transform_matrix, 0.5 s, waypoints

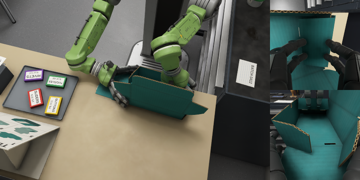R 533 -39 24, 8 96 -26, 100 -7 5, 126, tips 18 -85 140, 18 85 140, -18 84 140, -18 -85 140. L 540 144 73, 3 36 -93, 4 93 36, 40, tips 19 30 146, 18 -27 146, -18 -26 146, -18 29 145. Base. Camera 965 71 841, -45 -11 -88, -27 96 2
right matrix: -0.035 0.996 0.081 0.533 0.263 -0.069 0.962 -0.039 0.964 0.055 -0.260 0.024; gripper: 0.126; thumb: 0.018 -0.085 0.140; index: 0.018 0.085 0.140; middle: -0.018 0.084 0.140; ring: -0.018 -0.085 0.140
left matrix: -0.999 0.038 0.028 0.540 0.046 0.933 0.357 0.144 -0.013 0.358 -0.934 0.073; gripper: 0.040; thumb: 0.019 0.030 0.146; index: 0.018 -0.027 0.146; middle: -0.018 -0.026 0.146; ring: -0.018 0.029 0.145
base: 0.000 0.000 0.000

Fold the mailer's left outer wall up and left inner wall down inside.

right matrix: -0.033 0.996 0.080 0.533 0.258 -0.069 0.964 -0.038 0.966 0.053 -0.255 0.024; thumb: 0.018 -0.084 0.140
left matrix: -0.999 0.049 0.003 0.536 0.049 0.999 0.011 0.148 -0.003 0.011 -1.000 0.049; gripper: 0.028; thumb: 0.018 0.024 0.146; index: 0.018 -0.021 0.145; middle: -0.018 -0.020 0.145; ring: -0.018 0.023 0.146
